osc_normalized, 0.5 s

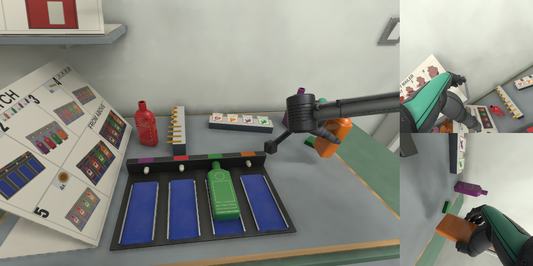R 525 -403 127, -10 -85 -52, 99 -11 -2, 52, tips 17 14 124, 21 82 125, 4 81 125, -12 80 121, -27 79 109. L 560 80 482, 22 0 -98, -98 0 -22, 96, tips 15 12 123, 21 -106 124, 4 -106 125, -13 -107 122, -28 -104 102. Base. Head -6 29. Camera 154 -9 425, 80 -9 -60, -10 -99 1

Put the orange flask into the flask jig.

[-0.135, 0.188, 0.066, 0.286, 0.256, 0.302, 0.23, -0.007, 0.001, -0.001, 0.000, 0.000, 0.000, 0.000, 0.000, 0.000, 0.000, 0.000, 0.000, 0.000, 0.000, 0.000, 0.000, 0.000, 0.000, 0.000, 0.000, 0.000, -1.00, 0.000, 0.000, 0.000, 0.000, 0.000, 0.000, 0.000, 0.000, 0.000, 0.000, 0.000, 0.000, 0.000, 0.000, 0.000, 0.000, 0.000, 0.000, 0.000, 0.000]
